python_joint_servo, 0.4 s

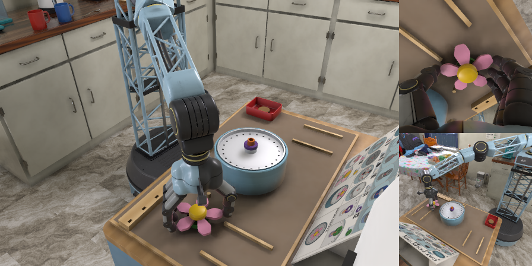R joints 49 97 54 26 120 -68 -75, 780 -579 43, 0 0 -100, -66 -75 0, 107, tips 0 -68 175, 30 66 178, 0 62 178, -30 65 178. Torso joints 722. Camera 1179 -950 666, -59 57 -58, 71 70 -4
arm.servo_j([0.859, 1.700, 0.941, 0.455, 2.097, -1.189, -1.309])
arm.gripper.move(0.107)
arm.move_thumb(0.000, -0.068, 0.175)
arm.move_index(0.030, 0.066, 0.178)
arm.move_middle(0.000, 0.062, 0.178)
arm.move_ring(-0.030, 0.065, 0.178)
torso.move(0.722)

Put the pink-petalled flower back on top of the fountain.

arm.servo_j([0.859, 1.701, 0.941, 0.454, 2.098, -1.189, -1.310])
arm.gripper.move(0.103)
arm.move_thumb(0.000, -0.064, 0.176)
arm.move_index(0.030, 0.063, 0.178)
arm.move_ring(-0.030, 0.064, 0.178)
